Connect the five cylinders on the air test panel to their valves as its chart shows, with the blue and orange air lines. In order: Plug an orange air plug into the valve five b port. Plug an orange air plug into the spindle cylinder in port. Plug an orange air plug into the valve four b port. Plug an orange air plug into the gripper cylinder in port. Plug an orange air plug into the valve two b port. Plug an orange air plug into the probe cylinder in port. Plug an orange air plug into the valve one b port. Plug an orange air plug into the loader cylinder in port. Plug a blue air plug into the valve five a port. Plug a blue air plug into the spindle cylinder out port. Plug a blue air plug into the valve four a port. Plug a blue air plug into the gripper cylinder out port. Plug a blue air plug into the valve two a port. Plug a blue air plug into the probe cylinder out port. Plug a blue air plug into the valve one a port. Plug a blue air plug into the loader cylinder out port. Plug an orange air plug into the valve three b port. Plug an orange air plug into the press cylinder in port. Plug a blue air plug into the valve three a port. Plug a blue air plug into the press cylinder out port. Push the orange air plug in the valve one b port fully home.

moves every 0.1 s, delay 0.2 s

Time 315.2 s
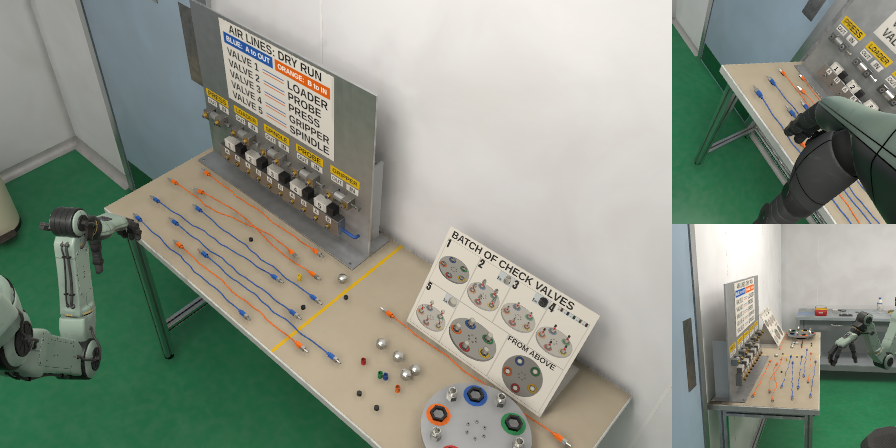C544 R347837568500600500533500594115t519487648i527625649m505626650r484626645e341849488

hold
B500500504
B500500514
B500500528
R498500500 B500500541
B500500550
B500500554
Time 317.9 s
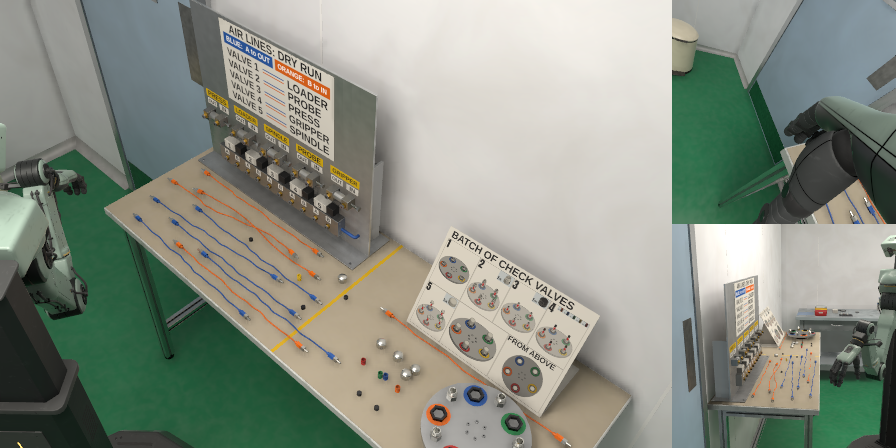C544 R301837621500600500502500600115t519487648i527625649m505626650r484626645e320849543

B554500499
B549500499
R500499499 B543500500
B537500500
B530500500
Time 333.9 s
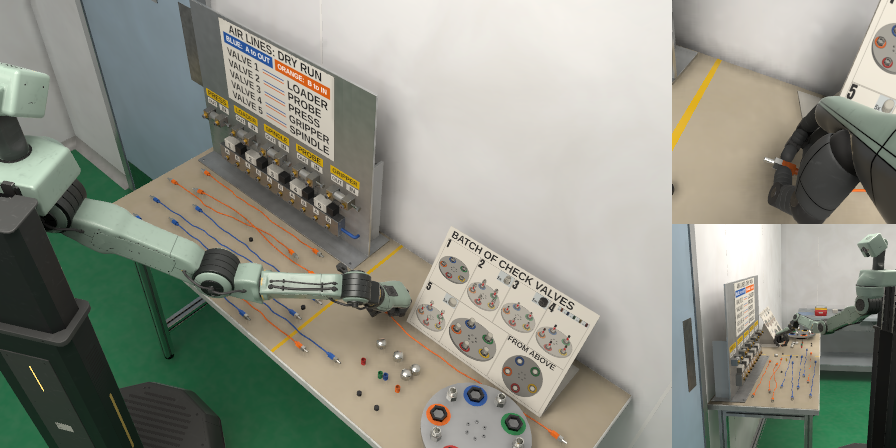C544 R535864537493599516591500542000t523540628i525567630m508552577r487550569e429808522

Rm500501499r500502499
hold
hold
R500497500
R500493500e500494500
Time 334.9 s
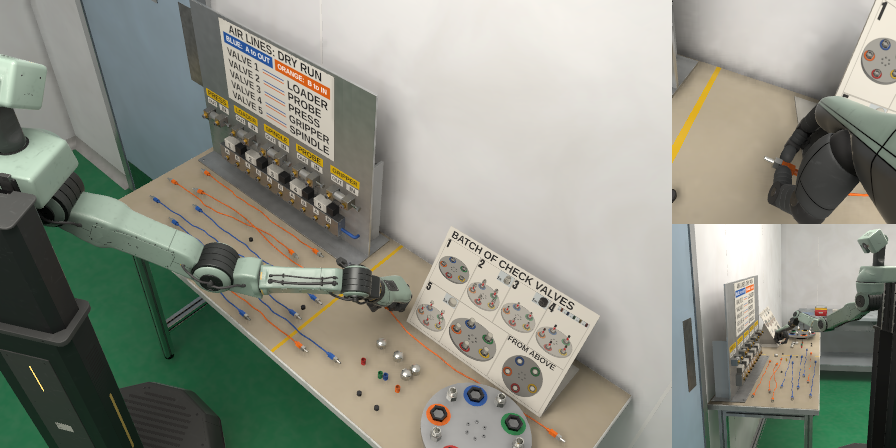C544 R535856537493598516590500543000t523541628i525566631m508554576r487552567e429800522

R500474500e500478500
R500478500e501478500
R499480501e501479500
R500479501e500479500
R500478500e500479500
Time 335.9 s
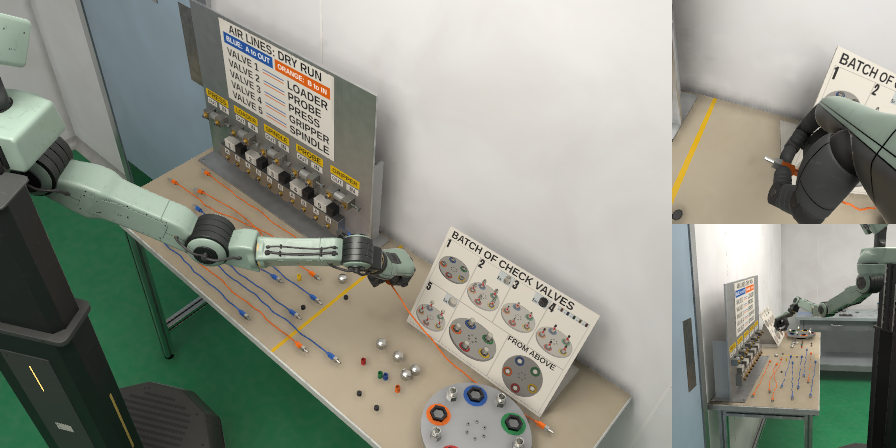C544 R535831537493598516590500543000t523541628i525566631m508554576r487552567e429776522

R500478500e500479500
R499479500e500479500
R499479500e500478500
R500478500e501478500
R500478500e501479500
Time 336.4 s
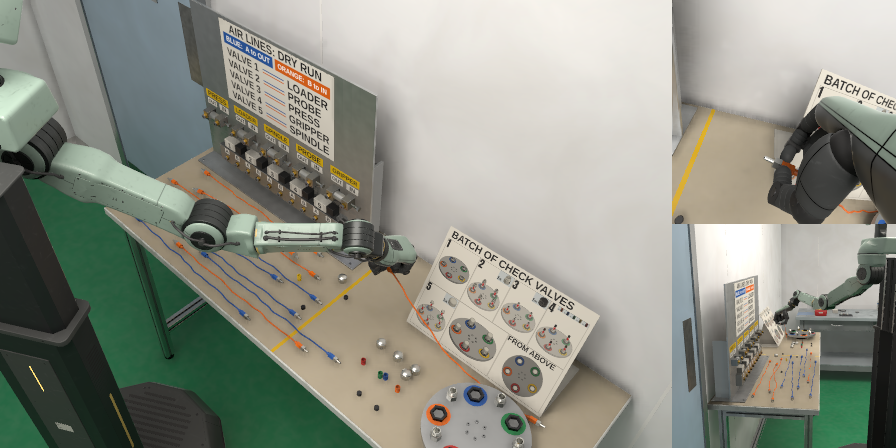C544 R535819537493598516590500543000t523541628i525566631m508554576r487552567e429765522

R500481500e500479500
R500484500e500479500
R499489500t501510495i503488492m500500499r500500499e500483500
R499494500t500507497i502491494e500493500
hold
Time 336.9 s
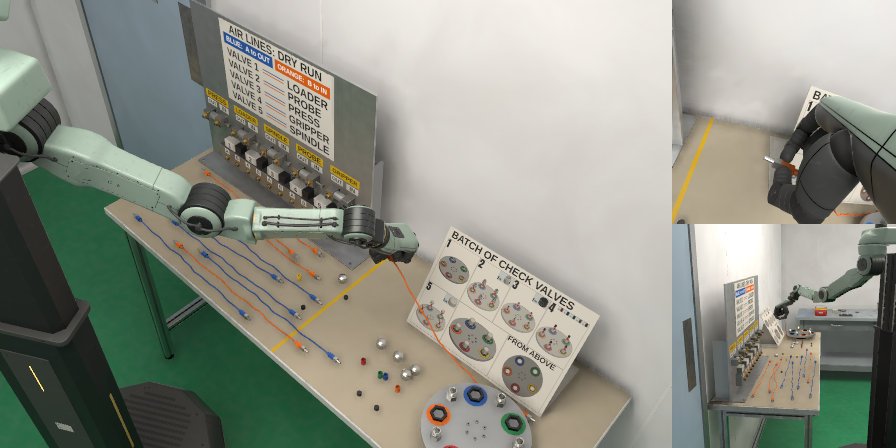C544 R535809537493598516590500543000t523541628i526566631m508554576r487552567e429753522

hold
hold
hold
hold
hold
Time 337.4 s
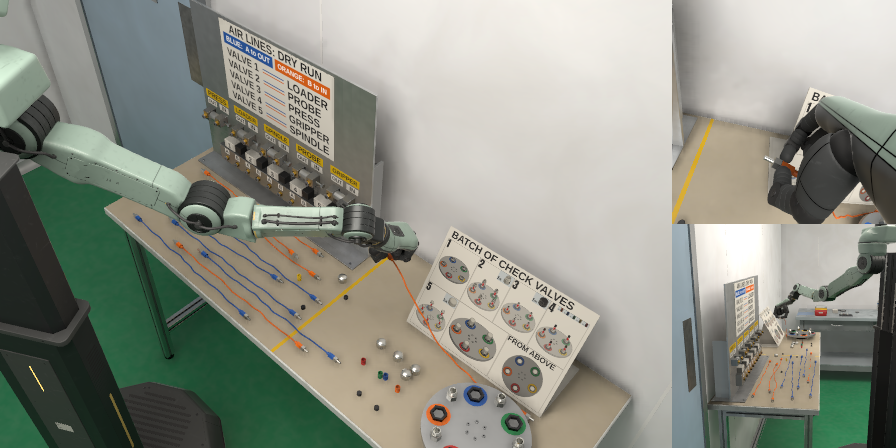C544 R535809537493598516590500543000t523540628i525566631m508554575r487552567e429753522

hold
hold
hold
hold
hold
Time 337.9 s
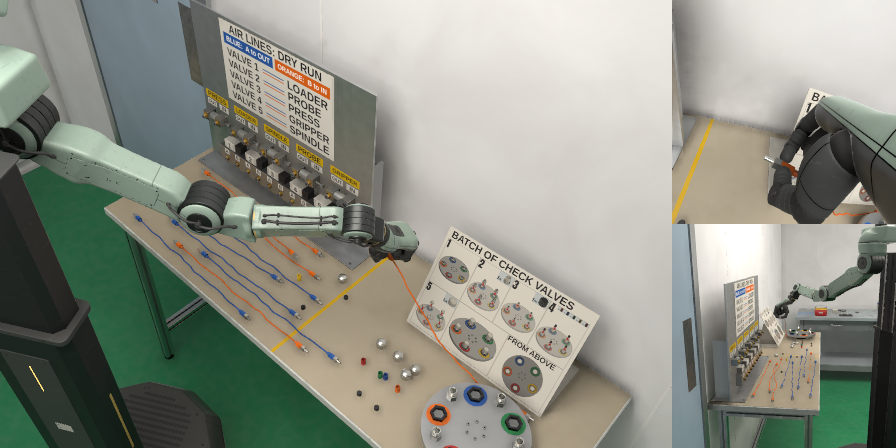C544 R535809537493598516590500543000t523540628i525566631m508554575r487552567e429753522

hold
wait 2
R499490501
R498479503501500499500
R496470504501499497500t501509496m500500501r500500501
R495463505501499497500
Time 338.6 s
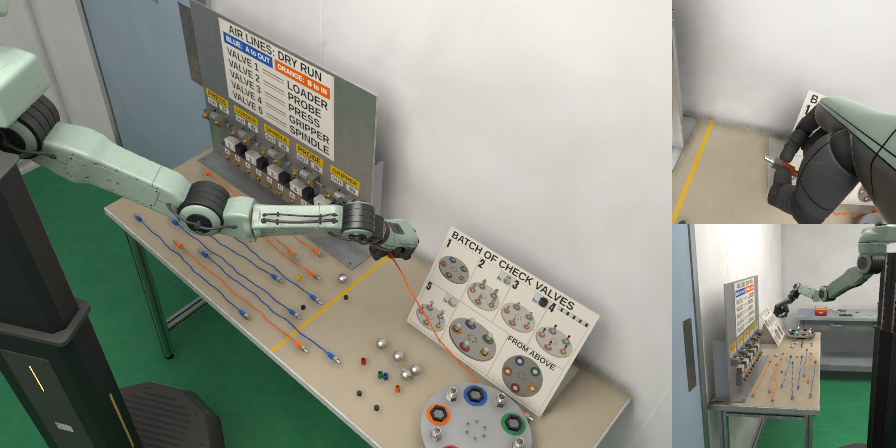C544 R535805538494598516590499543000t523540628i525566631m508554575r487552567e428754523

R495453506502499497500t501511495i502489493
R494446507502499496500t501513494i502487492
R494444507502499496500t502514493i503486491
R494444507503499497500t502516492i502484489
R494444507503499497500t502518491i500482488
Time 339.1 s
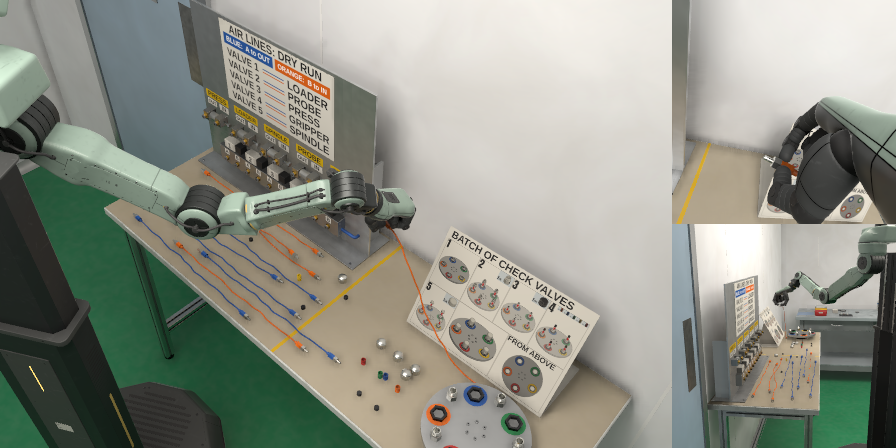C544 R532779541501598519589490544000t523541628i528566631m508554576r487552567e427757523

R494443506503499496500i504483488
R494443507503498496500
R493444508502498496500
R489445511502499496500
R485448515503499496500t502516492i504484489
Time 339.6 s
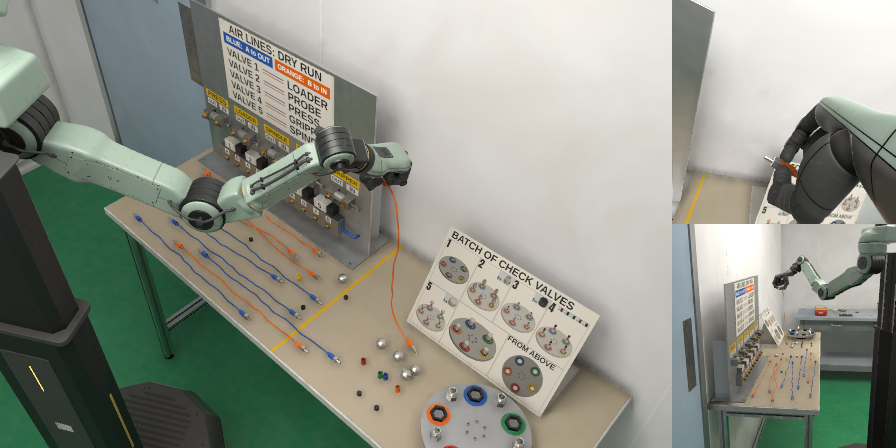C544 R529748545509597524587481545000t524541628i525566631m508554576r487552567e431749523

R480453521503499496500t502518491i504482488
R475459527503499497500
R468468532502499497500
R464478536502498496500
R461488539503498496500
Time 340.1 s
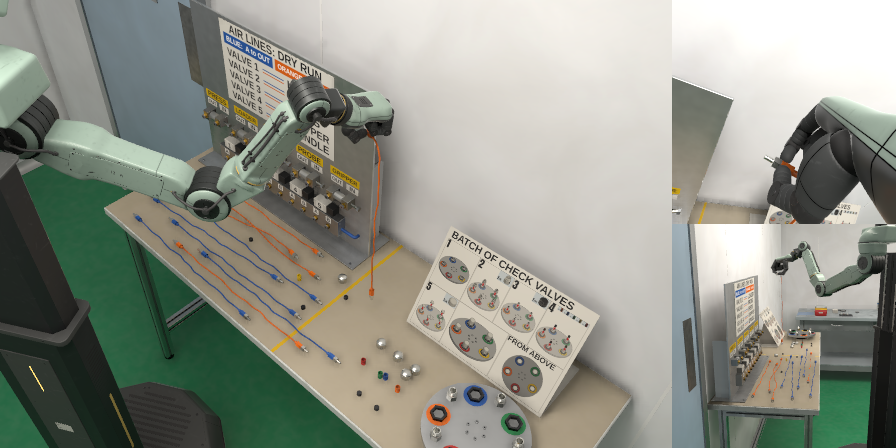C544 R517723558516595528585472545000t524541628i525566631m508554576r487552567e433747528

R460496540503499497500
R460500541503499497500
R460502541503498497500
R460503541502498497500
R459504541502498497500
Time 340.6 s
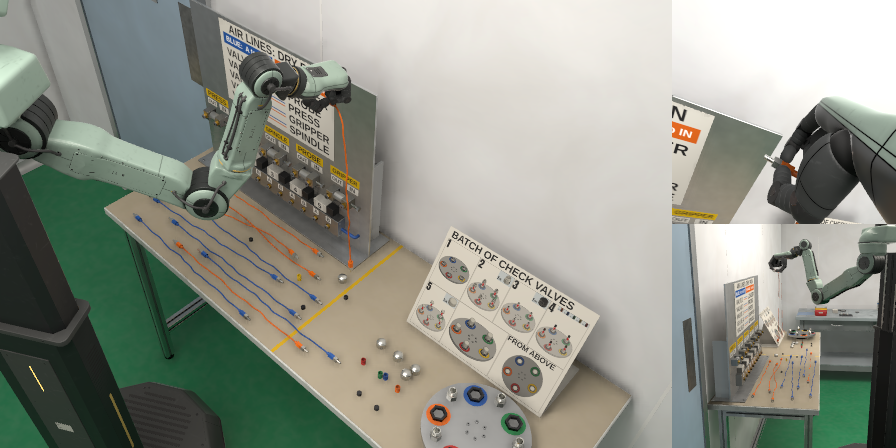C544 R495720580524591533581463545000t524541628i525566631m508554576r487552568e426759541

R459504541503498497500
R460504540503499497500
R460503540503499496500
R460503541503498496500
R460503541502498497500
